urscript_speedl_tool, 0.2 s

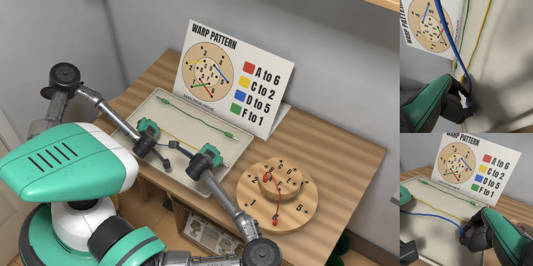R -62 1286 828, -28 94 19, 57 1 82, 2, tips 16 35 125, 16 59 126, 7 45 62, -10 43 56, -22 41 51. L -274 1335 975, -56 75 34, -52 0 -85, 12, tips 15 -28 124, 15 -65 126, 6 -44 74, -10 -40 66, -21 -39 60. Base. Camera 1356, -4 80 59, 100 5 0

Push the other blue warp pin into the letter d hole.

speedl(in_tool([0.000, 0.000, 0.000, 0.00, 0.00, 0.00]), a=5) # right
rq_move(255) # right
set_thumb([0.000, 0.000, 0.000]) # right
set_index([0.000, 0.000, 0.000]) # right
set_middle([0.000, 0.000, 0.000]) # right
set_ring([0.000, 0.000, 0.000]) # right
set_little([0.000, 0.000, 0.000]) # right
speedl(in_tool([0.000, 0.000, 0.000, 0.00, 0.00, 0.00]), a=5) # left
rq_move(236) # left
set_thumb([0.000, -0.021, 0.005]) # left
set_index([0.002, 0.030, 0.001]) # left
set_middle([0.000, 0.000, 0.000]) # left
set_ring([0.000, 0.000, 0.000]) # left
set_little([0.000, 0.000, 0.000]) # left
set_base([0.000, 0.000, 0.00])
